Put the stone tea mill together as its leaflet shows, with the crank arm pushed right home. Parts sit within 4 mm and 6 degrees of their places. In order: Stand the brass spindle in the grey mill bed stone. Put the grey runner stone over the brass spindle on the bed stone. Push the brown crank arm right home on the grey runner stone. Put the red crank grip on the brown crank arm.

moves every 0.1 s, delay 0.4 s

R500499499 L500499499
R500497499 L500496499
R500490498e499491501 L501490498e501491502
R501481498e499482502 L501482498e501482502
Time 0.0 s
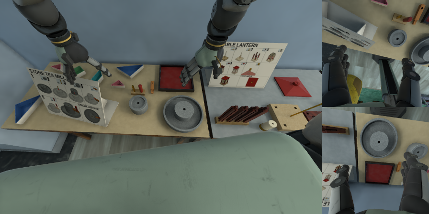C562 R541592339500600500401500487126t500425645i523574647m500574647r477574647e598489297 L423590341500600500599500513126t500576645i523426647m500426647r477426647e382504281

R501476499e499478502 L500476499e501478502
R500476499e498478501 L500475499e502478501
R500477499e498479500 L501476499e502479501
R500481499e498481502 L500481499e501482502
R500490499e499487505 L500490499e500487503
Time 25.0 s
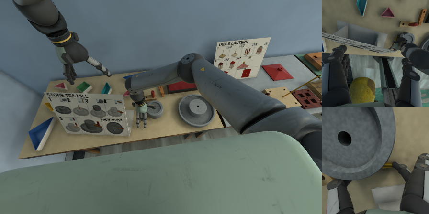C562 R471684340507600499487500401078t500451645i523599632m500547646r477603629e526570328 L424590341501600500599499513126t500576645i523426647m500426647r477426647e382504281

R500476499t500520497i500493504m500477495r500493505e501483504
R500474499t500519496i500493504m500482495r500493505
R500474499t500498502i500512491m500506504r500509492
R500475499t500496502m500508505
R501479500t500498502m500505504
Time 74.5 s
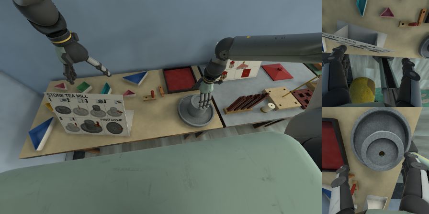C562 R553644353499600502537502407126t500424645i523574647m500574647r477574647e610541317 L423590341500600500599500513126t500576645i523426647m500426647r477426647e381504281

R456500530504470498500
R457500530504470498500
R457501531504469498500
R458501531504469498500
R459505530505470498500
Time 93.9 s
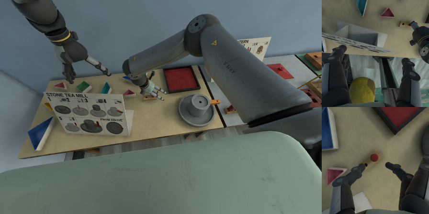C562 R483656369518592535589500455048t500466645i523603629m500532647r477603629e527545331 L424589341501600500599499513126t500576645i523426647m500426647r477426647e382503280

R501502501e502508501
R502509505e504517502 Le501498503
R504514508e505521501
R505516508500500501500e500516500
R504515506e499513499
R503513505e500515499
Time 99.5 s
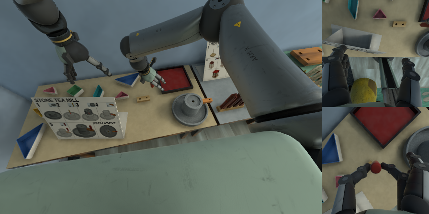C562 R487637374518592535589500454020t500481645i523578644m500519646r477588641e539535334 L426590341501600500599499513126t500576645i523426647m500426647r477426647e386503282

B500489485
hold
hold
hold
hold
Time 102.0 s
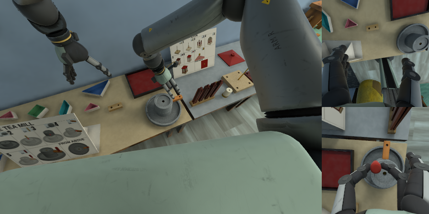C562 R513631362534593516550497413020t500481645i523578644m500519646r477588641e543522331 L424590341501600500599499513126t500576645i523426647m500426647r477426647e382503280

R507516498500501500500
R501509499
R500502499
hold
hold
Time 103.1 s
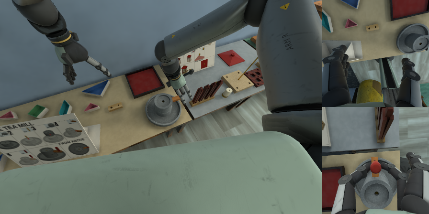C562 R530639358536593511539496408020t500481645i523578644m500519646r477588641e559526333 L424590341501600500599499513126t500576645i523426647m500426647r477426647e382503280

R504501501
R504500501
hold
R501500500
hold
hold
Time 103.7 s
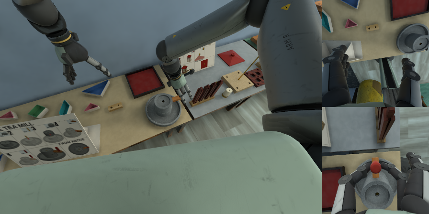C562 R531640359535593511539496408020t500481645i523578644m500519646r477588641e560526333 L424590341501600500599499513126t500576645i523426647m500426647r477426647e382503280

hold
R501500499499500500500
R501502499
R501503499
R501502499
R501502499500500501500
R501503499
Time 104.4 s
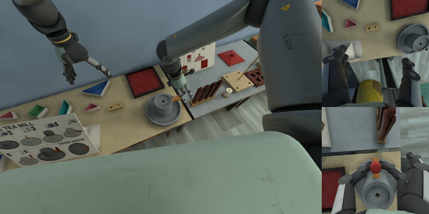C562 R531640360536593511539496408020t500481645i523578644m500519646r477588641e560527334 L424590341501600500599499513126t500576645i523426647m500426647r477426647e382503280

R501504499
R500503499
R500502499
hold
hold
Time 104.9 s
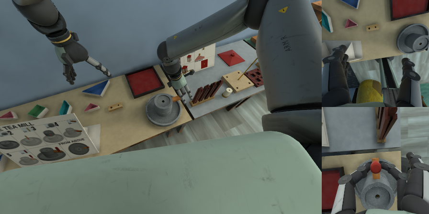C562 R532642360535593510539495408020t500481645i523578644m500519646r477588641e560528334 L424590341501600500599499513126t500576645i523426647m500426647r477426647e382503280

hold
hold
hold
R502499499
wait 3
R501501499
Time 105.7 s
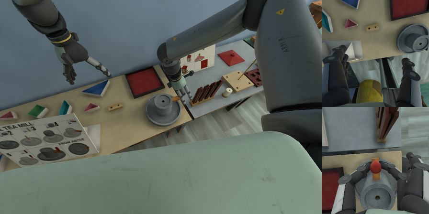C562 R532643360535593510539495408020t500481645i523578644m500519646r477588641e560529334 L424590341501600500599499513126t500576645i523426647m500426647r477426647e382503280

R501503499
R501504498
R501504498
R501503498
hold
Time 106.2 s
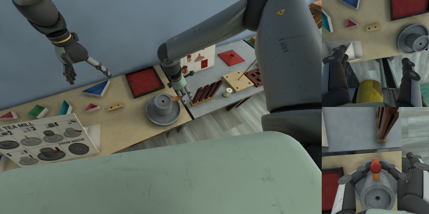C562 R532644360535593510539496408020t500481645i523578644m500519646r477588641e560529334 L424590341501600500599499513126t500576645i523426647m500426647r477426647e382503280

hold
Rt500508497m500486495
Rt500503499m500495498
Rt500499500m500501500
hold
Rt500499500
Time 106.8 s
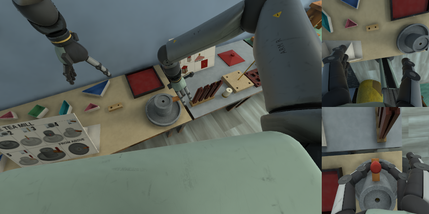C562 R532646359535593510539496408021t500481645i523578644m500519646r477588641e560530334 L424590341501600500599499513126t500576645i523426647m500426647r477426647e382503280

Rt500499500m500501500
Rt500496500i500502499m500503500
Rt500492500i500509496m500507500r500505496
Rt500489500i500513493m500509500r500506496
Rt500490500i500517490m500508500r500511491
Ri500515490
Ri500510492r500507495
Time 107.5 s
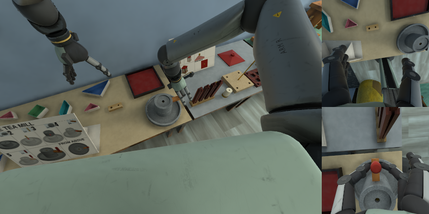C562 R532646359535593510539496408026t500478645i523578644m500522646r477588641e560530334 L424590341501600500599499513126t500576645i523426647m500426647r477426647e382503280

R501497499i500505495
R501488499i500503497r500504497
R501478499r500505495
R501470496i500504496e503479494
R503464493i500504496r500504497
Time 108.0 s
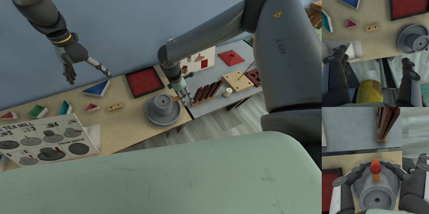C562 R532646359535593510539495408047t500467645i523600632m500531646r477595636e560530334 L424590341501600500599499513126t500576645i523426647m500426647r477426647e382503280

R506461488r500502498
R507463485i500504496r500504496e506467486
R507470486r500502498e501469486
R505479489
R503490494
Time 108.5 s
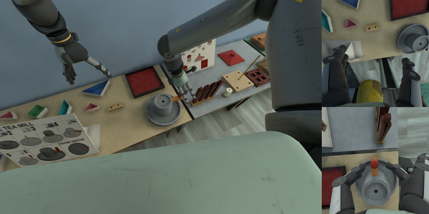C562 R533631358535593511539496408048t500466645i523599633m500532646r477600631e565518330 L424590341501600500599499513126t500576645i523426647m500426647r477426647e382503280

Ri500504496
R501499500
hold
hold
Ri500504496
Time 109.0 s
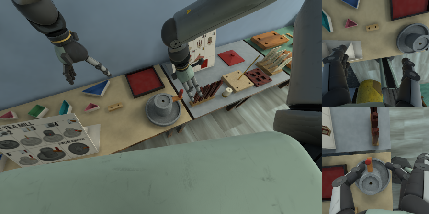C562 R535619353535593510539496408048t500466645i523598633m500532646r477603629e567509326 L424590341501600500599499513126t500576645i523426647m500426647r477426647e382503281

hold
hold
hold
Ri500504496
hold
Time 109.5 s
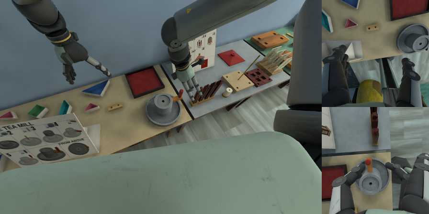C562 R535619353535593510539496408048t500466645i523598633m500532646r477603629e566508326 L424590341501600500599499513126t500576645i523426647m500426647r477426647e382503280

hold
hold
Ri500504496
hold
hold
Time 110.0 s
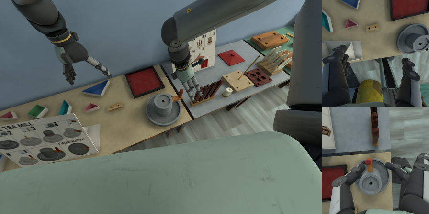C562 R535619353535593510539495408048t500466645i523598633m500532646r477603629e566509326 L424590341501600500599499513126t500576645i523426647m500426647r477426647e382503280

hold
hold
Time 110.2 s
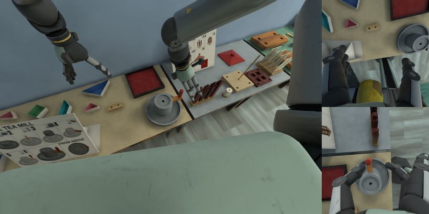C562 R535619353535593510539496408048t500466645i523598634m500532646r477603629e566509326 L424590341501600500599499513126t500576645i523426647m500426647r477426647e382503280

Ri500504496
hold
hold
hold
Ri500504497
hold
hold
Ri500504496
hold
Ri500504497
Ri500502498
Ri500503497
done
